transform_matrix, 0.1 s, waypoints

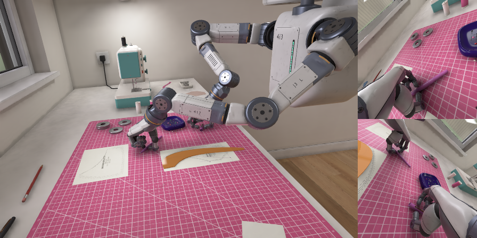R 362 -91 1, 1 3 -100, 94 -35 0, 9, tips 18 29 107, 19 62 108, 6 44 64, -10 41 57, -22 42 51. L 583 22 -1, 0 0 -100, -81 59 0, 8, tips 18 -28 106, 19 -59 107, 7 -44 65, -10 -41 57, -22 -41 52. Camera 550 739 391, -11 -92 -37, -99 14 -6
right matrix: 0.346 0.938 0.006 0.362 0.938 -0.346 0.030 -0.091 0.030 -0.004 -1.000 0.001; gripper: 0.009; thumb: 0.018 0.029 0.107; index: 0.019 0.062 0.108; middle: 0.006 0.044 0.064; ring: -0.010 0.041 0.057; little: -0.022 0.042 0.051
left matrix: -0.588 -0.809 -0.002 0.583 -0.809 0.588 -0.001 0.022 0.002 0.001 -1.000 -0.001; gripper: 0.008; thumb: 0.018 -0.028 0.106; index: 0.019 -0.059 0.107; middle: 0.007 -0.044 0.065; ring: -0.010 -0.041 0.057; little: -0.022 -0.041 0.052

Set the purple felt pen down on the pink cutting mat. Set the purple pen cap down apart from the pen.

right matrix: 0.345 0.938 0.006 0.363 0.938 -0.345 0.030 -0.092 0.030 -0.004 -1.000 0.000; gripper: 0.011; thumb: 0.018 0.029 0.106; index: 0.018 0.066 0.107; middle: 0.006 0.044 0.070; ring: -0.010 0.041 0.062; little: -0.021 0.040 0.057
left matrix: -0.586 -0.810 0.006 0.583 -0.810 0.586 -0.004 0.022 0.000 -0.008 -1.000 -0.002; gripper: 0.015; thumb: 0.018 -0.028 0.107; index: 0.017 -0.071 0.106; middle: 0.007 -0.044 0.071; ring: -0.010 -0.040 0.062; little: -0.021 -0.038 0.056
